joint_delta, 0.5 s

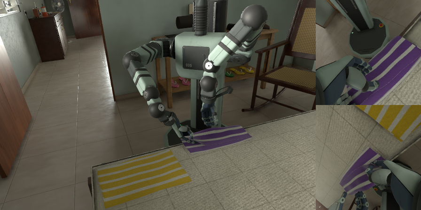R joints 94 9 61 75 26 -44 51, 439 114 70, -54 83 -11, 10 -7 -99, 0, tips 28 66 79, 25 92 102, 4 33 54, -9 32 49. L joints 135 15 32 126 33 -22 -130, 364 173 80, 31 42 -85, 64 57 52, 33, tips 12 -16 104, 17 -61 105, 3 -62 105, -11 -63 102. Torso joints 441. Camera 1214 375 636, -77 -44 -47, -47 88 -7

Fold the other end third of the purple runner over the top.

R499500499499499501499500t500500500i500501500m500500501r500500500 L395510482379465514426497t500498500i500501500m500501500r500501500 T502
